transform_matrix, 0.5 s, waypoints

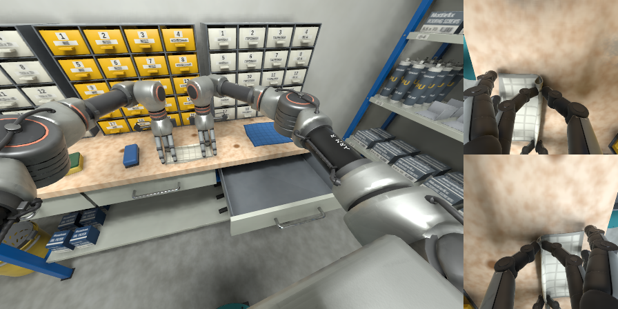R 694 -118 885, 0 0 -100, -99 10 0, 0, tips 0 -9 146, 23 78 145, 0 8 147, -23 78 145. L 712 43 885, 0 0 -100, 99 -11 0, 0, tips 0 10 145, 23 -78 145, 0 -8 147, -23 -78 145. Base. Camera 129 -29 1308, 70 -26 -66, -35 -94 0
right matrix: -0.103 -0.995 -0.004 0.694 -0.995 0.103 0.002 -0.118 -0.002 0.004 -1.000 0.885; gripper: 0.000; thumb: 0.000 -0.009 0.146; index: 0.023 0.078 0.145; middle: 0.000 0.008 0.147; ring: -0.023 0.078 0.145
left matrix: 0.109 0.994 -0.003 0.712 0.994 -0.109 -0.003 0.043 -0.003 -0.003 -1.000 0.885; gripper: 0.000; thumb: 0.000 0.010 0.145; index: 0.023 -0.078 0.145; middle: 0.000 -0.008 0.147; ring: -0.023 -0.078 0.145
base: 0.000 0.000 0.000

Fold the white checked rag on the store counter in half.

right matrix: -0.103 -0.995 0.002 0.697 -0.995 0.103 0.002 -0.118 -0.002 -0.001 -1.000 0.887; thumb: 0.000 -0.011 0.143; index: 0.023 0.087 0.140; middle: 0.000 0.005 0.143; ring: -0.023 0.087 0.140
left matrix: 0.109 0.994 0.003 0.714 0.994 -0.109 -0.002 0.043 -0.001 0.003 -1.000 0.887; thumb: 0.000 0.012 0.143; index: 0.023 -0.087 0.140; middle: 0.000 -0.007 0.144; ring: -0.023 -0.087 0.140
